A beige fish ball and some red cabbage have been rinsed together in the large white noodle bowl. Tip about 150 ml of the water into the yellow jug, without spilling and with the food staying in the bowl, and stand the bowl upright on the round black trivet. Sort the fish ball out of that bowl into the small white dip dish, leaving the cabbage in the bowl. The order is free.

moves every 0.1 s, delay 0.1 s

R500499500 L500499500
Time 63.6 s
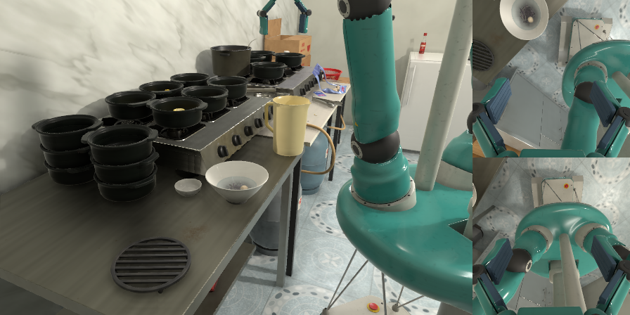C525 R596526511500600500594500534096e659498495 L530521479500600500594500534096e559500424

L500500500
L499502499500499500500
L498506499500498500500
L497510499500497500495
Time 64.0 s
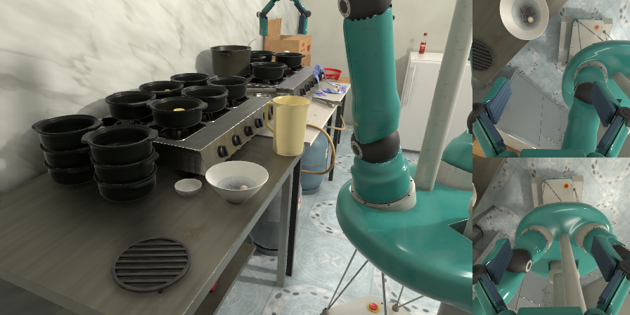C525 R596526511500600500594500534096e659498495 L530522478500600500594500535096e559500424

L496515499500496500500
L495520500500495500491
L493524500500493500500
L492526500500492500493
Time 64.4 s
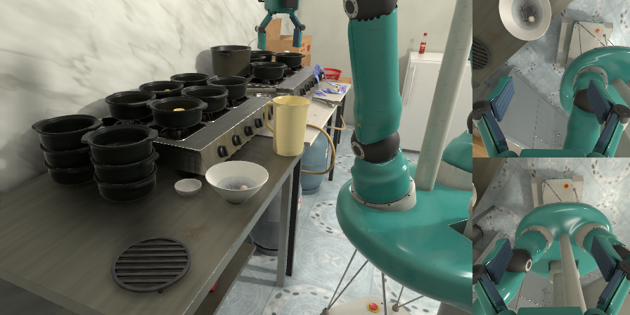C525 R596526511500600500594500534096e659498495 L528531478500600499591500542087e561500422

L491530499500492500500
L490533499501491501495
L490536500501490501500
L490538500500490500495
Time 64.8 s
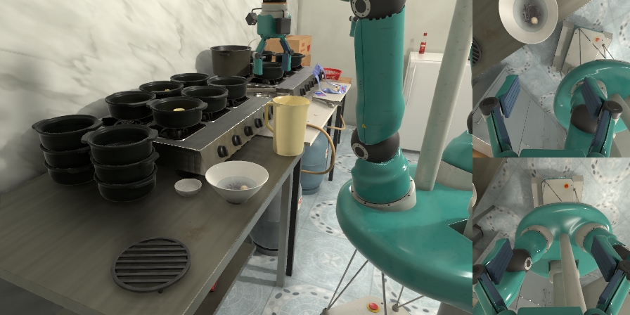C525 R596526511500600500594500534096e659498495 L523545478500600500584500554078e564500421

L490540500500490500500
L489540500500489501495
L489540500500488501500
L489539499500489501495
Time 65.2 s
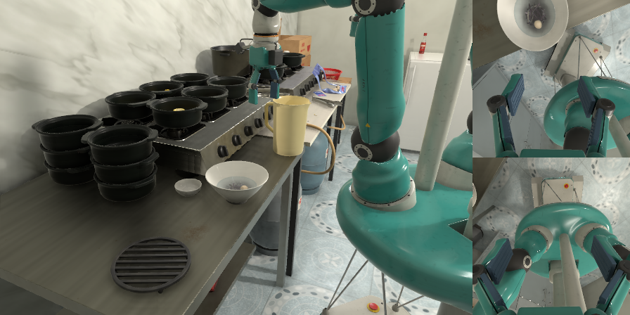C525 R596526511500600500594500534096e659498495 L519564479500600500574500567068e565499423

L489539498500489501500
L489539498500489500495
L489538498500490500500
L490537498500490501496
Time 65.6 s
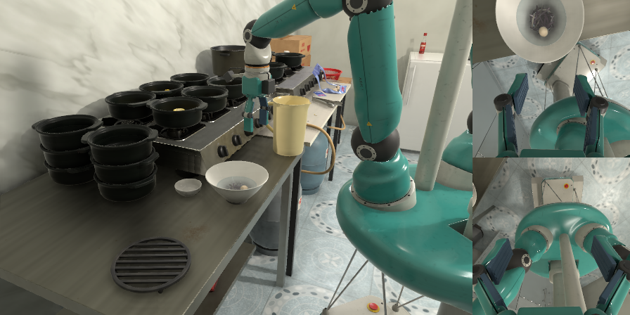C525 R596526511500600500594500534096e659498495 L514582478501600500562500579059e561499429

L491534498500491501500
L492531499500492501500
L492528500500492500500
L493524501500493500496
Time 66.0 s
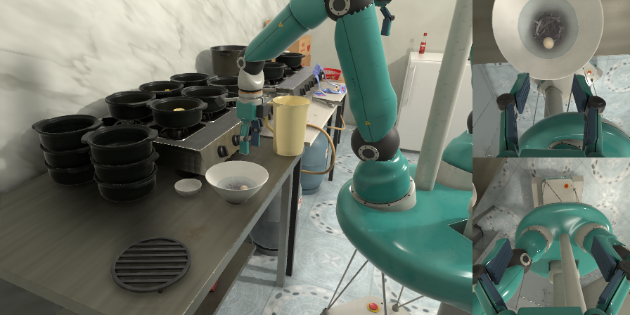C525 R596526511500600500594500534096e659498495 L510598478500600499550500586055e554500435

L494520501500495501500
L496516500500496501500
L498511499500497500500
L499506500501498500500
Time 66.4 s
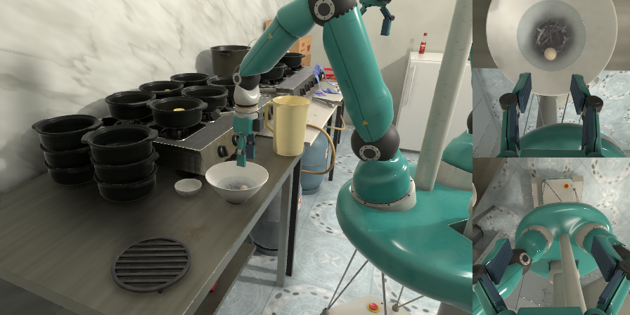C525 R596526511500600500594500534096e659498495 L507607478500600499543500590051e548503439

L499502500
hold
hold
hold
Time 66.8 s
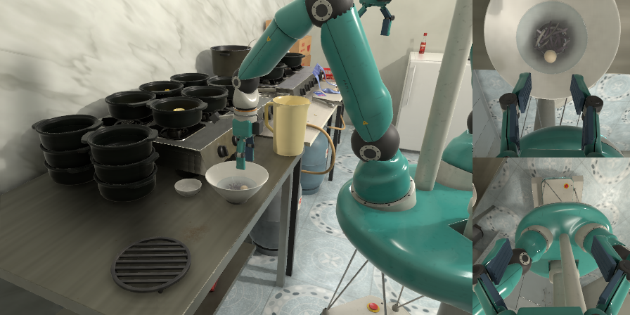C525 R596526511500600500594500534096e659498495 L507608478500600500542500591051e547503440

hold
hold
L501498500
hold
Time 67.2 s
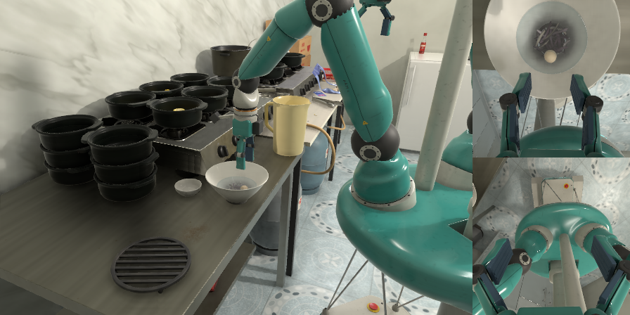C525 R596526511500600500594500534096e659498495 L507608478500600500542500591051e547503440

L500498500
hold
hold
L500500500500500500485
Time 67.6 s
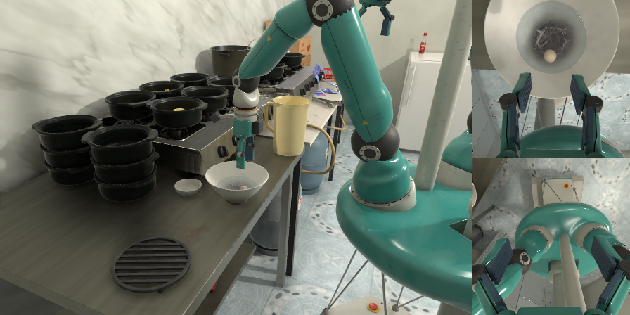C525 R596526511500600500594500534096e659498495 L507608478500600500542500591051e547503440

L500502500
L501505499
L501507499
L500509500
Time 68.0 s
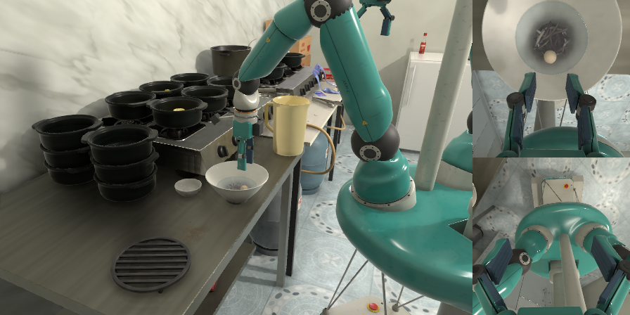C525 R596526511500600500594500534096e659498495 L507609478500600500542500591035e546503440

L500512500
L500514499
L500515498
L500515499
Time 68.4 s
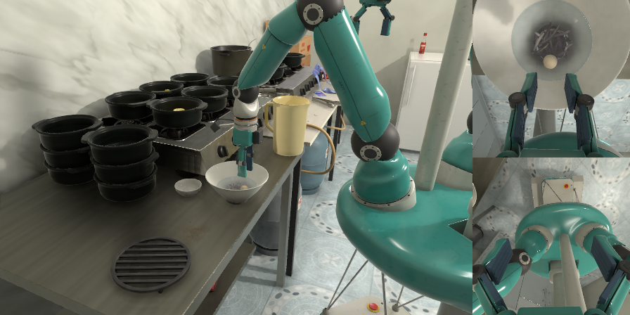C525 R596526511500600500594500534096e659498495 L507615478500600500542500591036e543505442

L500515500
L500515500
L500515500
L499513500
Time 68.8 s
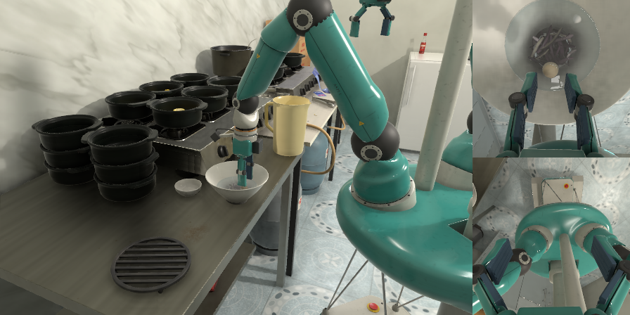C525 R596526511500600500594500534096e659498495 L507623478500600500542500591036e538508445

L500512499
L500509499
L499507500
L499505500
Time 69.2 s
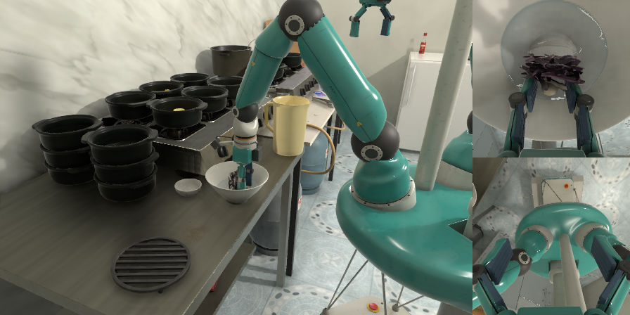C525 R596526511500600500594500534096e659498495 L507628478500600500542500591036e535510447

L500503500
hold
hold
hold
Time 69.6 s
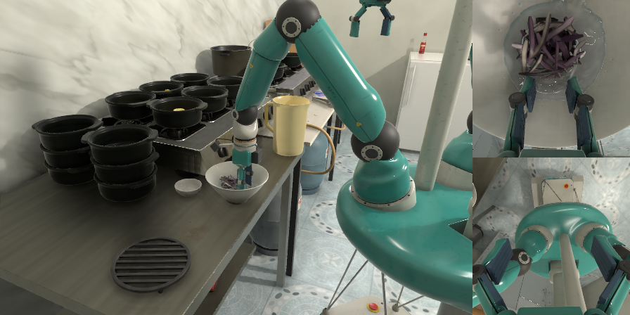C525 R596526511500600500594500534096e659498495 L507630478500600500542500591036e533511448

hold
hold
hold
hold
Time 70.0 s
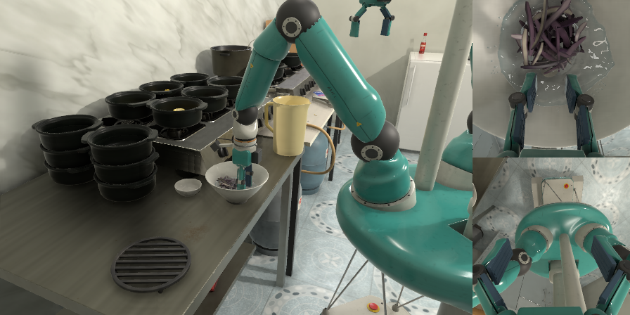C525 R596526511500600500594500534096e659498495 L507630478500600500542500591036e533511448

hold
hold
hold
hold
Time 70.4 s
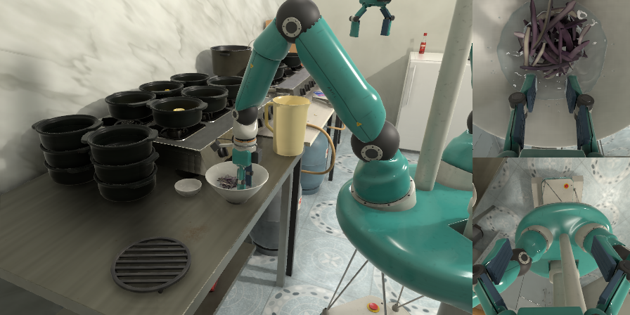C525 R596526511500600500594500534096e659498495 L507630478500600500542500591036e533511448

hold
hold
hold
hold
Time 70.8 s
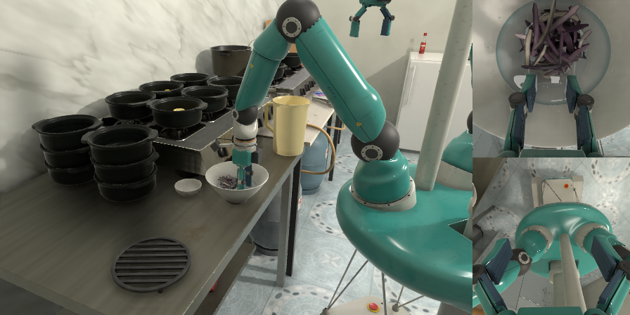C525 R596526511500600500594500534096e659498495 L507630478500600500542500591036e533511448

hold
hold
hold
hold
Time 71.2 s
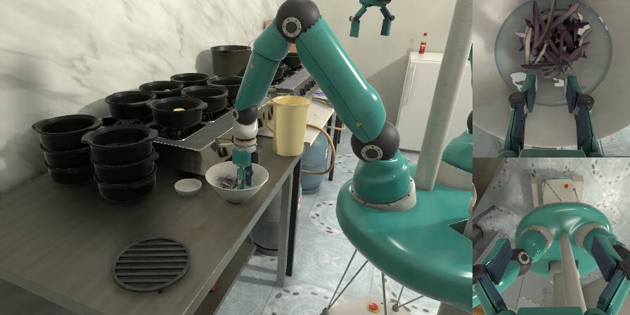C525 R596526511500600500594500534096e659498495 L507630478500600500542500591036e533511448

hold
hold
hold
hold
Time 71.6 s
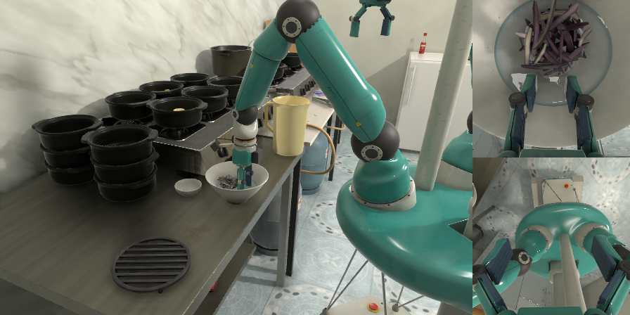C525 R596526511500600500594500534096e659498495 L507630478500600500542500591036e533511448

hold
hold
hold
hold
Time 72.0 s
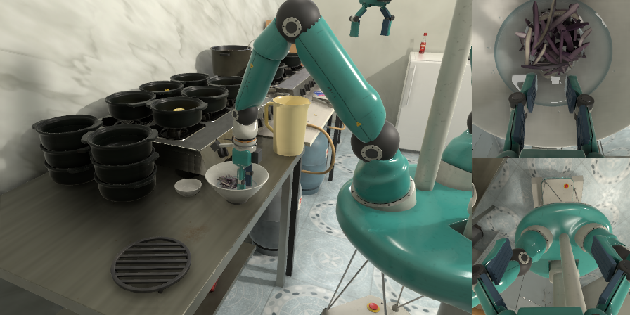C525 R596526511500600500594500534096e659498495 L507630478500600500542500591036e533511448

L500499499
L499500499
L498500500
L497500500
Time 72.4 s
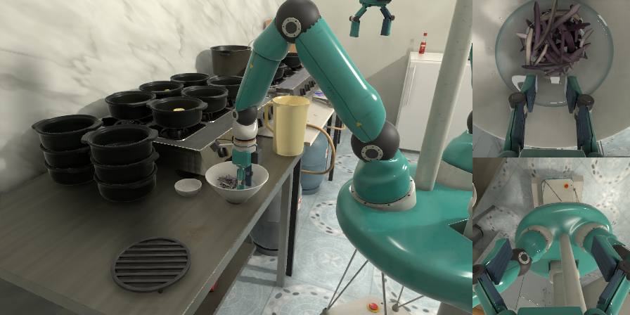C525 R596526511500600500594500534096e659498495 L506630478500600500542500591036e533511448

L497500501
L497501501
L496502501
L496502501
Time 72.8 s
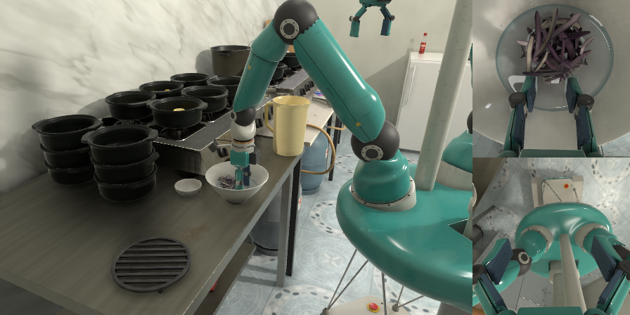C525 R596526511500600500594500534096e659498495 L505631478500600500542500591036e532512448

L498502501
L498502500
L498502500
L498502500
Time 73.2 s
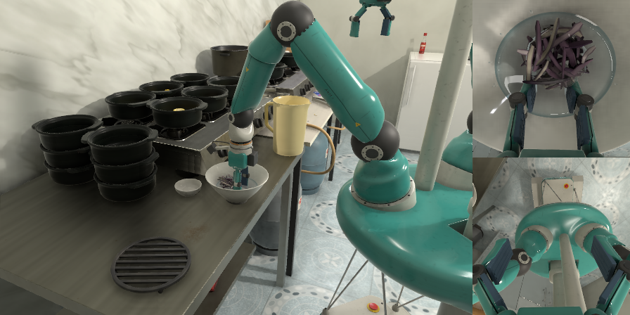C525 R596526511500600500594500534096e659498495 L504632478500600500542500591036e531513449

L499502500
L500502500
hold
hold
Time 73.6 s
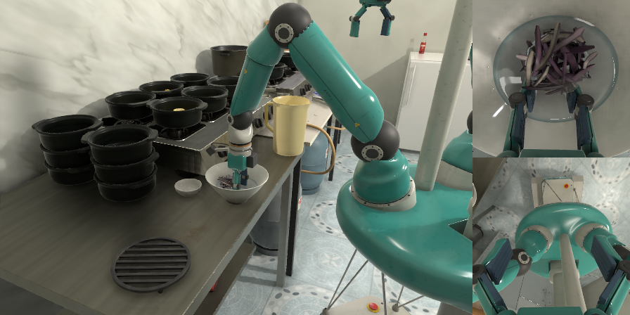C525 R596526511500600500594500534096e659498495 L503633479500600500542500591036e530514449

L500499500
hold
hold
L500499500500500500494
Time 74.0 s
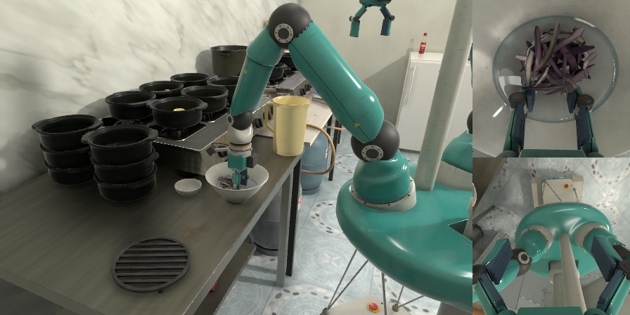C525 R596526511500600500594500534096e659498495 L503633479500600500542500591036e529515450

hold
L500500500
L500502500
L500502499
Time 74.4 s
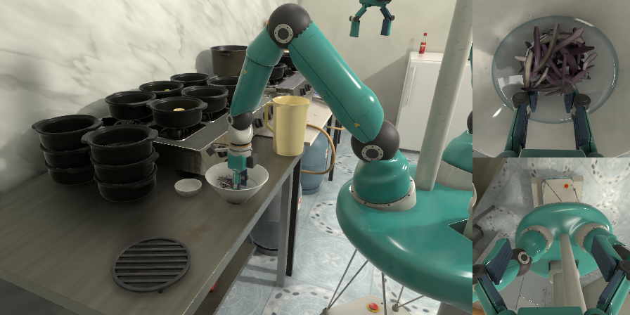C525 R596526511500600500594500534096e659498495 L503634479500600500542500591030e529515450

L500502499
L500502499
L500502499
hold
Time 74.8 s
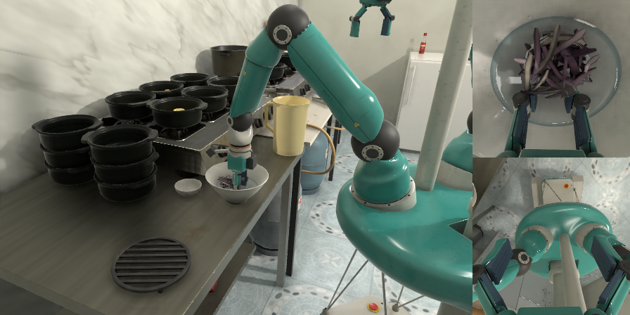C525 R596526511500600500594500534096e659498495 L503635479500600500542500591029e529515450

hold
L501501500500500500491
hold
hold
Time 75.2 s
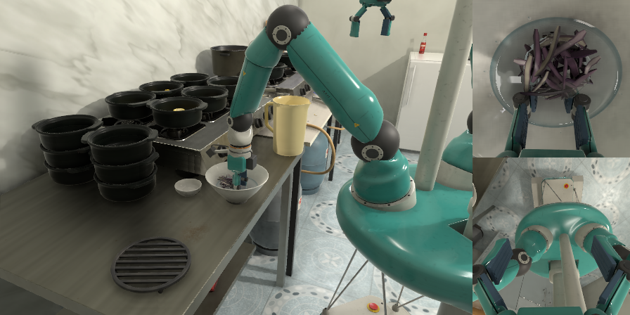C525 R596526511500600500594500534096e659498495 L503635479500600500542500591027e528515450

hold
L500499499500500500497
hold
L500499499500500500490
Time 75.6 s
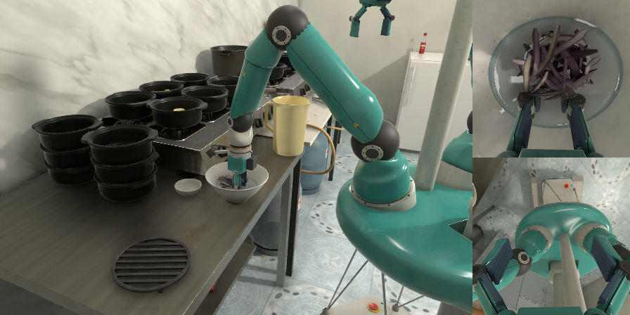C525 R596526511500600500594500534096e659498495 L503635479500600500542500591020e528516450

L500499499500500500490
hold
L500499500500500500514
hold
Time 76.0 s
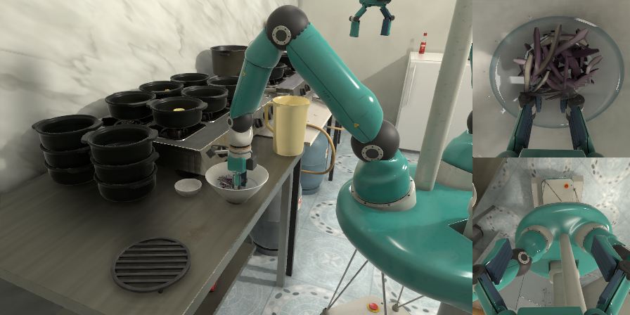C525 R596526511500600500594500534096e659498495 L503635478500600500542500591018e528516450

hold
hold
L500499499500500500496
hold
